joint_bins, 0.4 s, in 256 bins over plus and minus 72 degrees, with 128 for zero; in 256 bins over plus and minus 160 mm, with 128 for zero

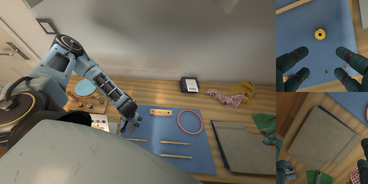R joints 86 94 -89 113 89 -86 -41, 378 -440 282, 0 0 -100, 50 87 1, 112, tips 19 -66 131, 19 66 131, -19 66 131, -19 -66 131. L joints 83 46 -133 134 44 -63 18, 267 159 98, 9 1 -100, -8 100 0, 39, tips 19 28 130, 19 -28 131, -19 -27 131, -19 28 131. Torso joints 814. Base. Head 29 57. Camera 114 32 720, 47 26 -84, 48 -88 0

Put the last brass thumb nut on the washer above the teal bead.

128 128 129 128 128 127 128 255 128 128 128 128 128 128 128 128 128 128 128 128 119 127 132 123 124 127 128 72 128 126 128 128 131 128 128 130 128 128 125 128 126 128 128 128 128 128
